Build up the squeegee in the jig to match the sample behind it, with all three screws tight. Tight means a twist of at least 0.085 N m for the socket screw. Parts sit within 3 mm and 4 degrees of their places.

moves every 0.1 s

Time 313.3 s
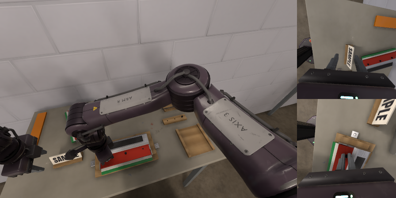C546 R455644302500600500447500585008e524549307 L401627292495599515472484595051e370554218

R501501500500554500500e498501499
R502501500500554500500e499501500
R502501500501554500500e499501500
R502501500501554500500e498500499 Le499498501
R502501499500554500500e499502500
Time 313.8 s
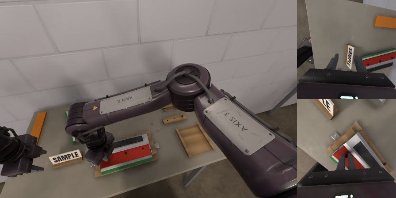C546 R455644302500600500544500590008e524549307 L401627292496599515472484595051e370554218

R501501499500554500500
R501501499500550500515
R501501499500531500506
R501501499500511500500
hold
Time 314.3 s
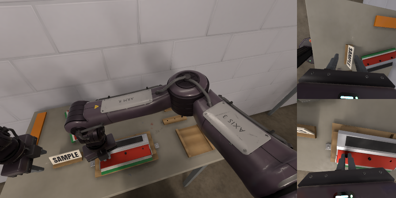C546 R455644302501600500587499550010e525553308 L401627292495599515472484595051e370554218

hold
hold
hold
hold
hold
R502499499500477501500e498490500
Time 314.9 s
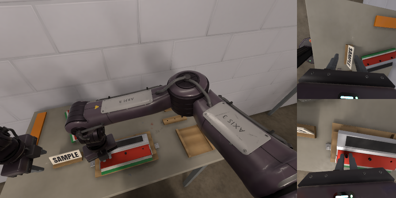C546 R455645301500600500584500554014e525554308 L401627292495599515472484595051e370554218

R501499499500454500500
R501499500501447500500
R501499499500446500500
R501499499500446500500e494483496
R501499499500446500500
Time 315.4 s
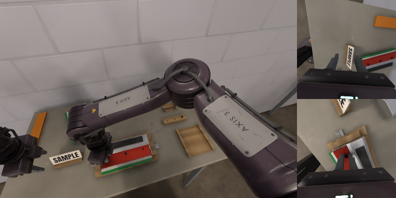C546 R455645302500600500499500600014e523545306 L401627292495599515472484595051e370553218

R502499499500446500500e493482494
R501499499500446500500e494488495
R501499499500446500500e496495497
R502499499500446500500e498500499
R502499499500446500500e499503500
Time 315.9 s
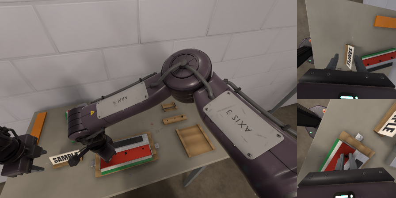C546 R456644302500600500413500550014e521539305 L401627292496599515472484595051e370554218

R501499499500446500500e498500499
R501499499500446500500e499498499
R501499499500446500500e498501499
R501499499500446500500e499503500
R501499499500446500500e498500499
